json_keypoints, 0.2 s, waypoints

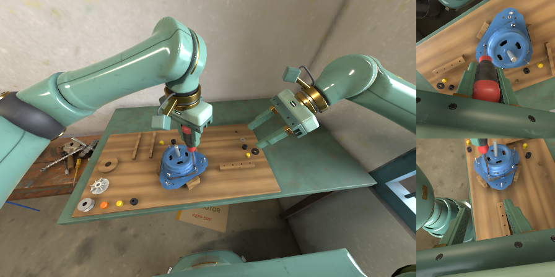R 401 -167 247, -1 71 -71, 100 1 -1, 58. L 415 12 235, 0 0 -100, 64 77 0, 29. Base. Camera 163 -9 522, 65 -7 -75, -11 -99 0
{"right": {"points": [402.8, -252.4, 331.8, 362.4, -167.7, 247.4, 440.6, -167.0, 247.0]}, "left": {"points": [414.7, 12.2, 355.0, 431.0, 30.9, 235.0, 399.5, -6.6, 234.9]}, "base": [0.0, 0.0, 0.000]}

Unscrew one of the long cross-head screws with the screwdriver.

{"right": {"points": [403.1, -252.1, 331.5, 362.8, -167.4, 247.0, 441.0, -166.7, 246.7]}, "left": {"points": [414.4, 11.7, 354.8, 424.4, 15.3, 234.8, 405.4, 8.5, 234.7]}, "base": [0.2, -0.2, 0.000]}
